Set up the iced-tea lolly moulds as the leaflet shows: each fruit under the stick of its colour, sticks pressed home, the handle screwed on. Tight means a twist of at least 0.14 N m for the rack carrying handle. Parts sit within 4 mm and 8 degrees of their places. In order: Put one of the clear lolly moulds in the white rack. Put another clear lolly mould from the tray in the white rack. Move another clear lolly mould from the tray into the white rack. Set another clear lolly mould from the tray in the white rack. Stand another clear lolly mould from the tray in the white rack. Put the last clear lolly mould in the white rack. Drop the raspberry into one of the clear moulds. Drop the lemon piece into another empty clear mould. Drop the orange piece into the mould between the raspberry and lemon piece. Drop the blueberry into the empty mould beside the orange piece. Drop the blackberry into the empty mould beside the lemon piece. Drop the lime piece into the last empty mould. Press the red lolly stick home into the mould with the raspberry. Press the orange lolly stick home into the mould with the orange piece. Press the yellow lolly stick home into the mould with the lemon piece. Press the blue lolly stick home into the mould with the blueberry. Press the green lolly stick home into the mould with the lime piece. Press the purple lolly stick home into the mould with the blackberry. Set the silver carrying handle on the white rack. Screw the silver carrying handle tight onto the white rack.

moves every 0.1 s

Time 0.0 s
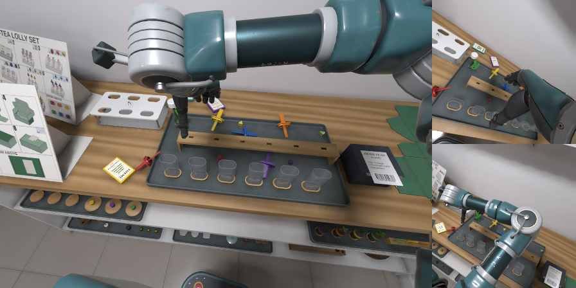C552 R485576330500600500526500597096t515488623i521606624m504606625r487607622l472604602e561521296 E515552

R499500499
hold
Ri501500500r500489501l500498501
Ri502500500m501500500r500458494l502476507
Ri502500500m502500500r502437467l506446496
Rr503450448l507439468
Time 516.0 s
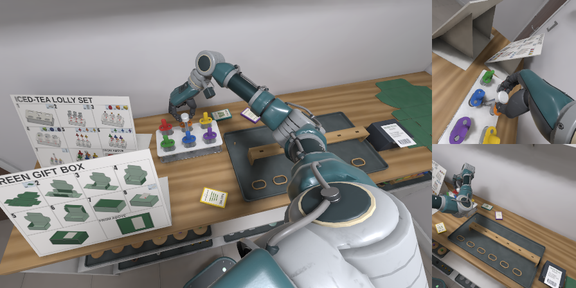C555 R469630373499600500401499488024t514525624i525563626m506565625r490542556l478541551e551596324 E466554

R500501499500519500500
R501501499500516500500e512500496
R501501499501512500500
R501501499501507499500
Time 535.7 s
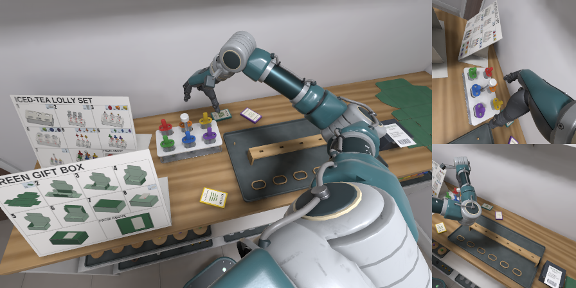C555 R489608367500600501414499551096t515488623i524605625m507606625r490540566l479539560e578584317 E466554

R537491490499502500500
R538492490500502500500
R533493491500502500500
R523494491e525432485
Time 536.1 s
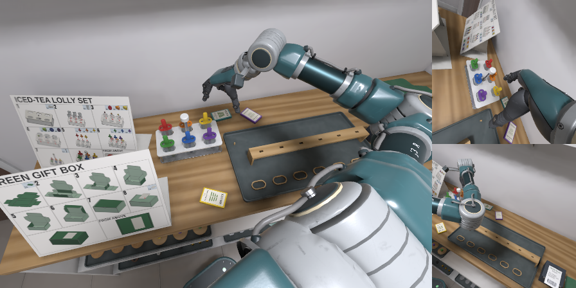C555 R504605363499600501415499553096t515488623i524605624m507606625r490540566l479539560e594567308 E466554

R513496494e513427491
R505498497e504451496
Re500484499
hold
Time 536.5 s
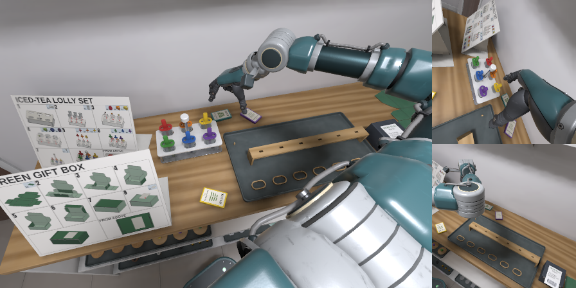C555 R508605362500600500415500553096t515488623i524605624m507606625r490540566l479539560e597548306 E466554

hold
hold
hold
hold
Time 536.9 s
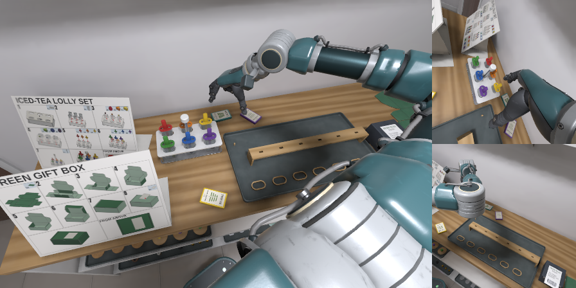C555 R508605362499600500415500553096t515488623i524605624m507606625r490540566l479539560e597549306 E466554

hold
R499499499
hold
hold
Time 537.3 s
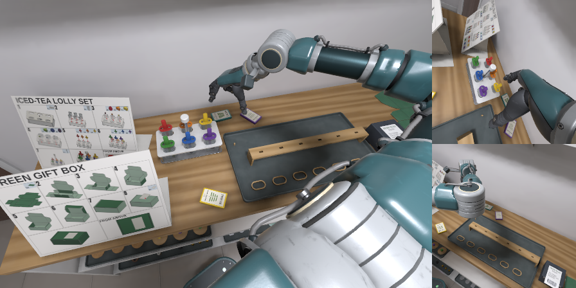C555 R508605362499600500415499553096t515488623i524605624m507606625r490540566l479539560e597549306 E466554

hold
hold
hold
hold
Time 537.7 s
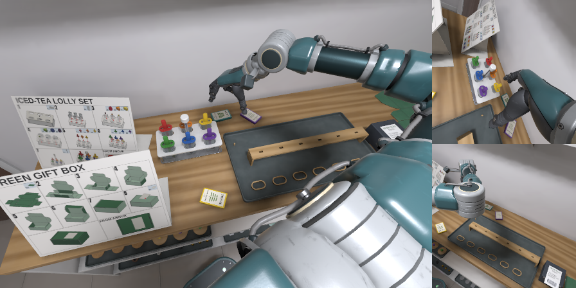C555 R508605362499600500415499553096t515488623i524605624m507606625r490540566l479539560e597549306 E466554

done
